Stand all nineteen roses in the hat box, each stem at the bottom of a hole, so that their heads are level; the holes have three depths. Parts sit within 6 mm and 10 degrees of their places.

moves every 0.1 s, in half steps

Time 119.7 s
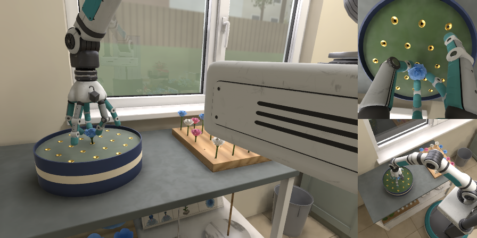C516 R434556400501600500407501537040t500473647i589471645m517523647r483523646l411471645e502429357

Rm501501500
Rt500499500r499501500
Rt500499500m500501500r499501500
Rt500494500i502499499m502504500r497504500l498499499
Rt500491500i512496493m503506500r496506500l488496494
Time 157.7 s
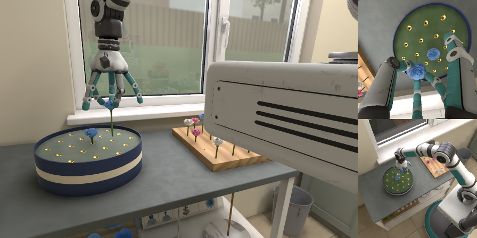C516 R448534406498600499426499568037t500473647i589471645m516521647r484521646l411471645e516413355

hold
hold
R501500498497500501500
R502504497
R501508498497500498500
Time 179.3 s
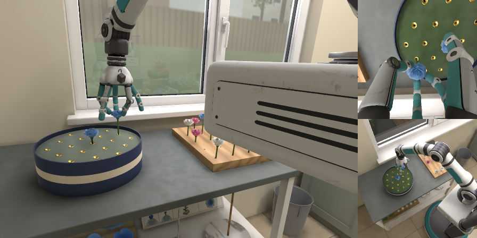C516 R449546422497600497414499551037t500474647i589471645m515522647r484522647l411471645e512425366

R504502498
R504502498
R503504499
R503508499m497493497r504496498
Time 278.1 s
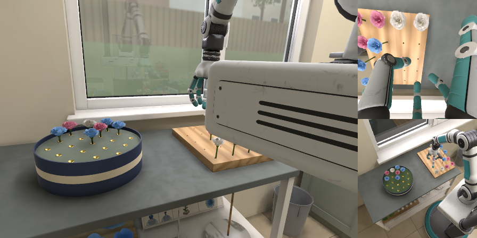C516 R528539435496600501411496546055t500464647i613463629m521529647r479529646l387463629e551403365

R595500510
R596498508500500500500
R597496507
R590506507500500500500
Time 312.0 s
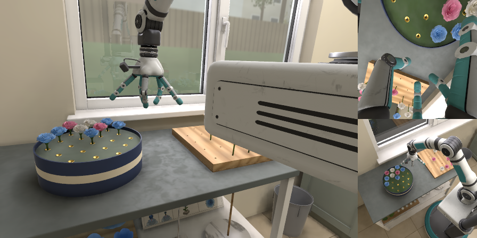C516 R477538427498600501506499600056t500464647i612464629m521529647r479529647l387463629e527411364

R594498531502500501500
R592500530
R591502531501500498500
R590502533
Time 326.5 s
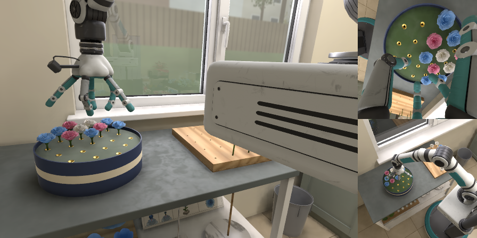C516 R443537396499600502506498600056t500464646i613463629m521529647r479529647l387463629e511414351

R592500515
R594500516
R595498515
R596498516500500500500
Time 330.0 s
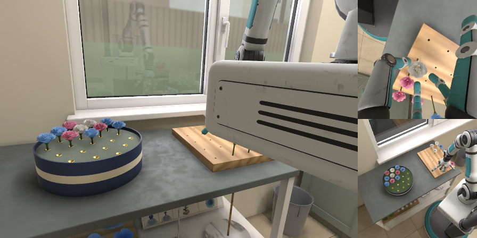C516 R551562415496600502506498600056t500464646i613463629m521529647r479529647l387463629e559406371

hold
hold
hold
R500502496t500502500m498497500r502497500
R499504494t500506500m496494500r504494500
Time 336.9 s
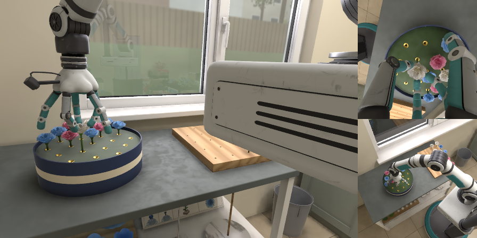C516 R434547385499600501507499600038t500473646i589471645m516522647r483522647l410471645e504419348

R503508499
R501508498
R501510498m497495498r504495498
R503510499
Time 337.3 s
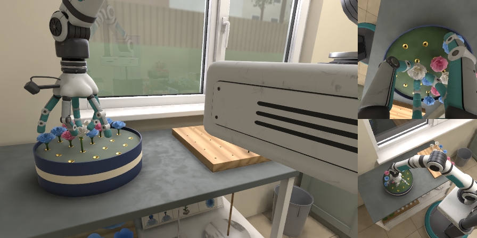C516 R433549384499600501507499600038t500473646i589471645m516522647r484522647l410471645e503420348

R503508499
R504508498
R504510498
R503510499
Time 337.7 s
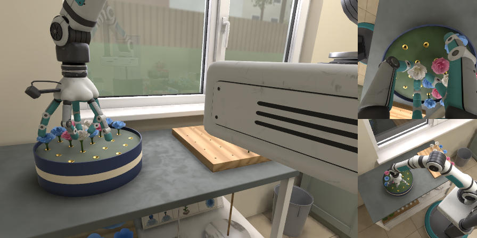C516 R434552384499600501507499600038t500473646i589471645m516522647r484522647l410471645e503421348

R503510499
R503510499
R503510499
R503508499
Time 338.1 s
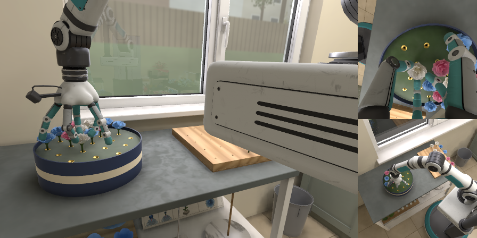C516 R434554384499600501507499600038t500473646i589471645m516522647r484522647l410471645e502423349

R503506499
R503504499
R503502499
R503504499
hold
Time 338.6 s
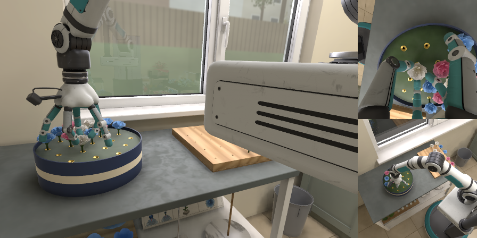C516 R434556384499600501507499600038t500473646i589471645m516522647r484522647l410471645e501423349

R503496499
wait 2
R503498499
hold
Rt500506498r505495497
Rt500503499m498497499r503497499
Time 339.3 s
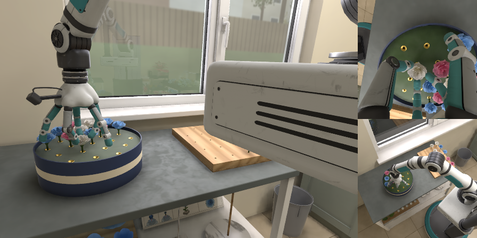C516 R434555385499600501507499600038t500473646i589471645m516522647r484522647l410471645e501423349

Rt500501500m500499500r500499500
Rt500500499m500501500r499500500
Rt500499500m500501500r499501500
Rm501501500
Rt500499500m501501500r499501500
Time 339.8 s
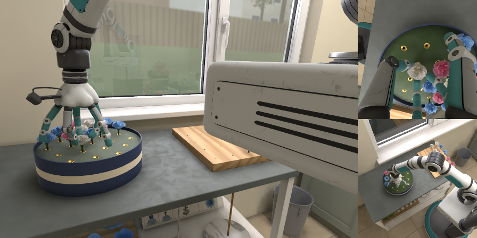C516 R434555384499600501507499600041t500472646i589471645m517524647r482523647l410471645e501423349

Rt500496500i502500499m502503500r498504500l499500499
Rt500497500r498503500
Ri509497496r498503500l491497495
Ri512496493l488496493
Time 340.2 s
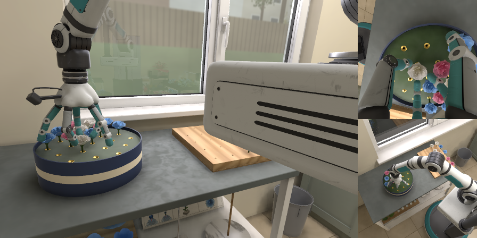C516 R434555384499600501507500600048t500469646i594469642m519526647r480526647l406469642e501423349

Rt500499500i516495490r500501499l483495490
Ri514495490l486496491
Ri511496492l490497492
Ri506498495l495498495
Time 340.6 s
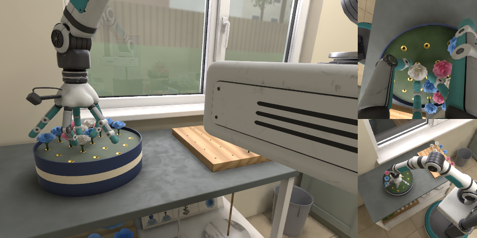C516 R434555384499600501507500600049t500468646i611464631m519526647r481527646l390465632e501423349

hold
R503494499i501500499l498499498
R503486499
R503474499i502500498
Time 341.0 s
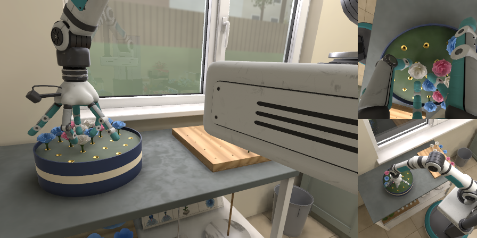C516 R434554384499600501507500600049t500468646i611464631m519526647r481527646l387463629e502423349

R502462501
R503452502i503499497
R508444503
R518444509t500496500m502503499r498502500
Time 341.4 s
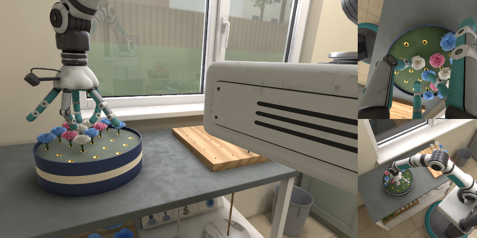C516 R434543385498600501506499600049t500468646i611464631m519526647r481527646l387463629e505417347

R536452525
R555468540
R568484550497500501500m501501500
R574494556
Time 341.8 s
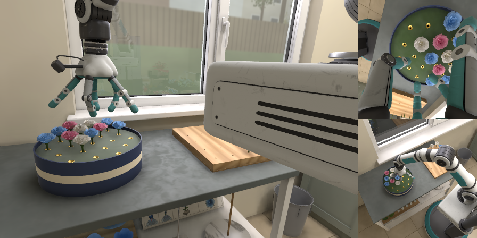C516 R446537394498600499506501600055t500464646i612464630m521529646r479529646l387463629e513411349

R578498556
R579500554
R577502553
R575502557498500499500
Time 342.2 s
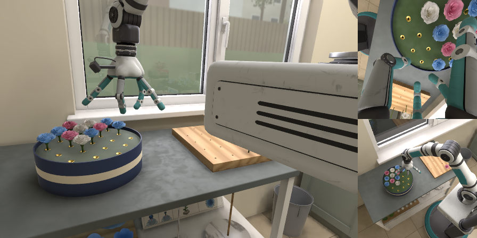C516 R463538407498600499506501600055t500464646i612464630m521529646r479529646l387463629e521409355

R577500558
R577500558
R575500557500500500500
R575500557
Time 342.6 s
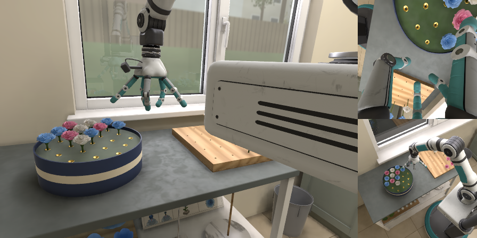C516 R479538420498600498506502600055t500464646i612464630m521529646r479529646l387463629e528408361

R577500558500500500500
R579498559
R579498559498500499500
R577498558
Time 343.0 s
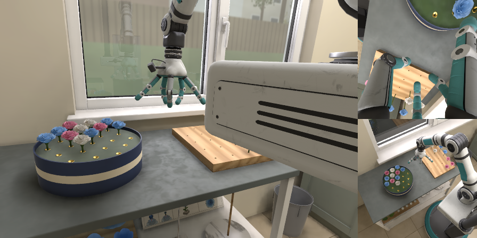C516 R496538433498600497506504600055t500464646i612464630m521529646r479529646l387463629e535409367

R575500557500500500500
R575498554500500500500
R576500552
R577500553500500500500
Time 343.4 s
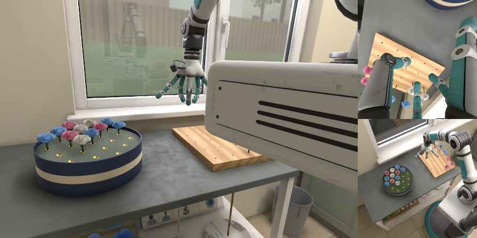C516 R513539445497600496506504600055t500464646i612464630m521529646r479529646l387463629e542411373

R577498553
R576498555500500500500
R578498556
R580498557498500499500
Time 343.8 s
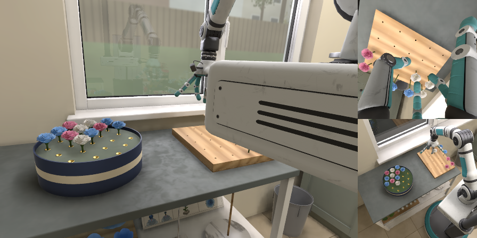C516 R530539458497600495506505600055t500464646i612464630m521529646r479529646l387463629e549415379

R578496556
R575498557500500500500
R574498556
R574498556500500500500
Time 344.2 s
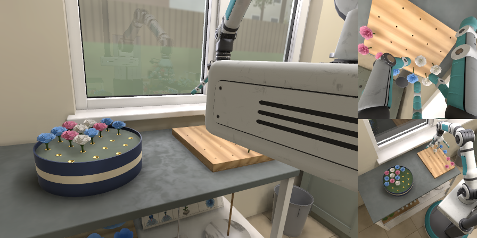C516 R546538471497600494506506600055t500464646i612464630m521529646r479529646l387463629e557422386

R574500556
R571510552
R562524544
R545538530
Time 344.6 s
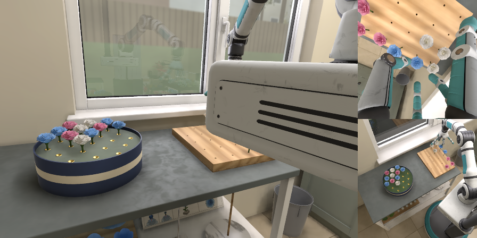C516 R561542482497600494506507600055t500464646i612464630m521529646r479529646l387463629e564433394

R520548513
R504552500
R498546496
R497536493
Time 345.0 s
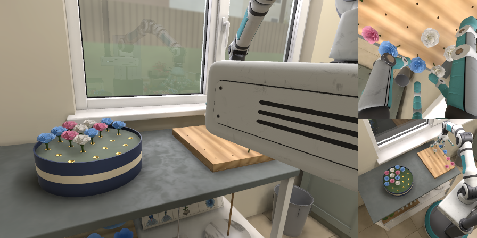C516 R562553483497600494506506600055t500464646i612464630m521529646r479529646l387463629e565440397

R497526493
R498516496
hold
hold
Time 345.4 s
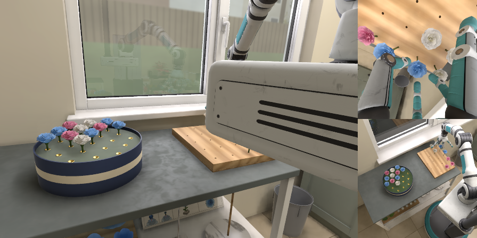C516 R562557483497600494506506600055t500464646i612464630m521529646r479529646l387463629e564442398

hold
hold
R499498497
R498498496
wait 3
R499498497t500502500i501499499m499498500r502498500
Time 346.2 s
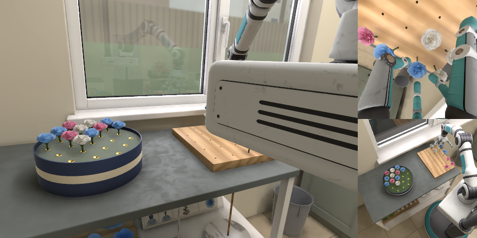C516 R561557482497600494506506600055t500464646i612464630m521529646r479529646l387463629e564442398

Rt500506500m497495500r504495500
Rt500509500m495493500r506493500
Rt500511500i501500499m493491500r506492500
Rt500502499m499498499r501498499
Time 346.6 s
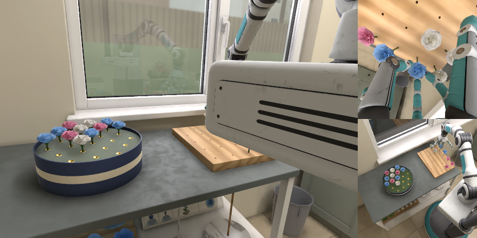C516 R561557482497600494506506600039t500473647i612463630m516523647r484522647l387463629e564442398

Rt500504498i498501502m497497498r503496498l505502504
Rt500505497i494502505m497496497l506502505
Ri492503506l506502505
Ri493502506l506502505
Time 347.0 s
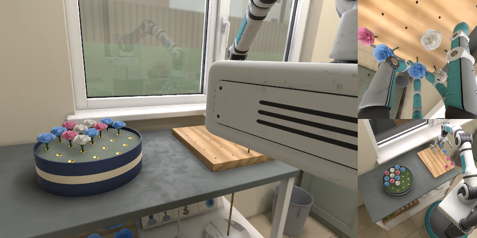C516 R561557482497600494506506600038t500473646i603467638m516522646r484522646l393465634e564442398

Ri496501503l506502505
Rl506502504
R499492497l506502504
R499484497i500501500l507502504
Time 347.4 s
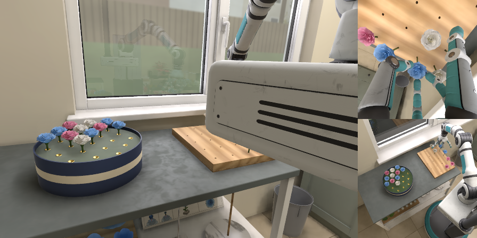C516 R561556482497600494506506600038t500473646i599468640m516522646r484522646l400468639e564442398

R501474498l507502504
R501462498i501500499l507502504
R501450498l506502503
R501442498l505502503
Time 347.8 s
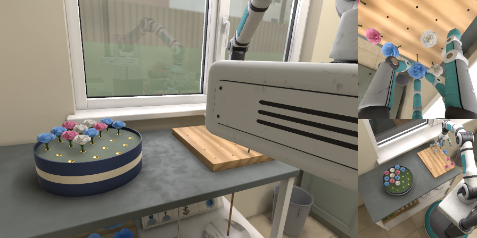C516 R561547483497600494506506600038t500473646i596469643m516522646r484522646l408470643e564438396

R501432498
R498422499
R483426489
R459444472
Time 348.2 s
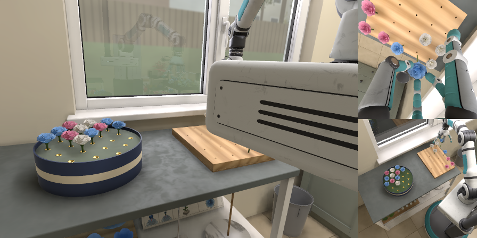C516 R559532481497600494506506600038t500473646i595469643m516522646r484522646l410471645e564430392

R439464455
R429480444
R426490442
R426492442
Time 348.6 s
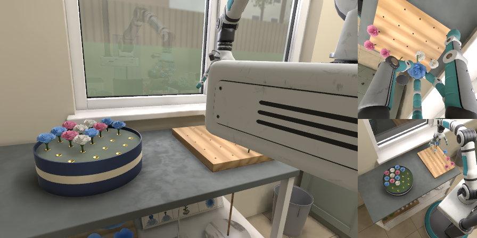C516 R543529470497600494506506600038t500473646i595469643m516522646r484522646l410471645e557419384

R427492443500500500500
R429492444
R430492446500500500500
R427492447
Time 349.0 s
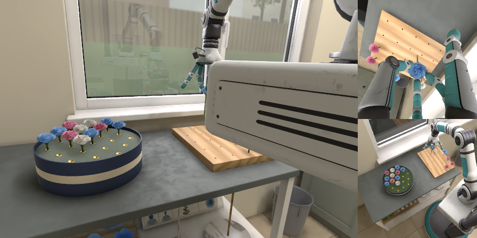C516 R527527458498600495506505600038t500473646i595469643m516522646r484522646l410471645e551412377

R425494446500500500500
R425494443
R425494443502500501500
R427496443
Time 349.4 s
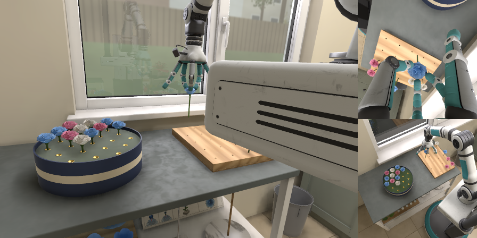C516 R510526445498600496506504600038t500473646i595469643m516522646r484522646l410471645e544408370

R429496444500500500500
R431496445
R429496444500500500500
R426492444
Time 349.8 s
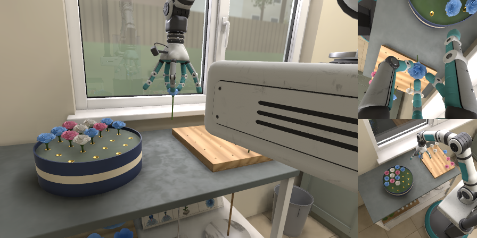C516 R494526433499600496506504600038t500473646i595469643m516522646r484522646l410471645e538405364

R426492444502500501500
R427494447
R430496446500500500500
R431496448500500500500
